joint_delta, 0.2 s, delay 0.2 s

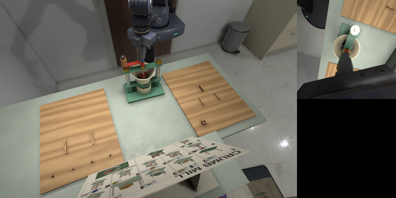R joints 32 36 72 0 71 -154, 487 -266 1092, 1 -1 -100, 84 54 1, 0. Torso joints 584. Base. Camera 1036 -458 1582, -53 22 -82, 37 93 0

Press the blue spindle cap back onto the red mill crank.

R499513511498483501500 T499 B500500500
